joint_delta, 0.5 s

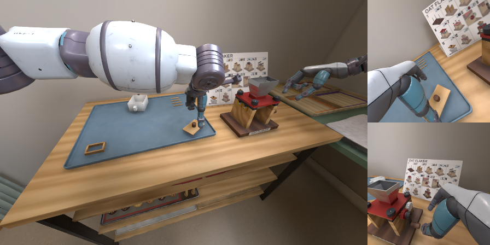R joints 117 81 -70 80 124 -67 -6, 735 -567 152, -7 53 -84, 98 19 5, 26, tips 21 26 153, 22 90 155, 9 54 93. L joints 141 19 -97 111 66 -91 102, 702 -104 89, 0 1 -100, -98 -17 0, 82, tips 22 13 152, 22 -126 154, 8 -54 93. Torso joints 278. Camera 264 -9 398, 78 -8 -62, -11 -99 0

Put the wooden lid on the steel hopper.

R500500500500500500500501t500499500i500500500m500500500 L489500497498489507503487t499490501i499509501m500500500
